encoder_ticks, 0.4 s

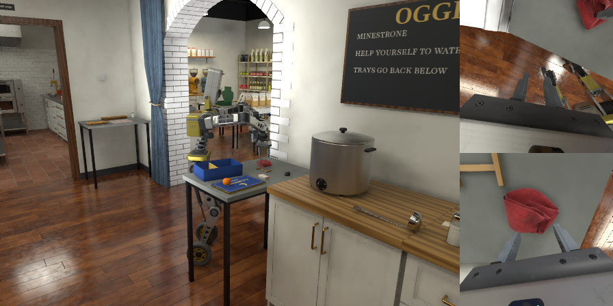R joints 101 18 -118 87 -78 62 7, 482 -56 76, 5 6 -100, -84 55 -1, 67. L joints 101 41 -101 112 96 -84 34, 399 139 149, 0 0 -100, -59 -81 0, 30. Torso joints 444. Base. Camera 469 -2540 743, -10 96 -25, 99 10 0
3201,2252,702,3035,1161,2754,2129,67,3195,2512,900,3324,3144,1097,2435,30,444,0,0,2048

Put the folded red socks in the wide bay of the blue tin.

3184,2270,734,3009,1164,2821,1653,105,3195,2512,901,3325,3144,1096,2435,30,444,0,0,2048
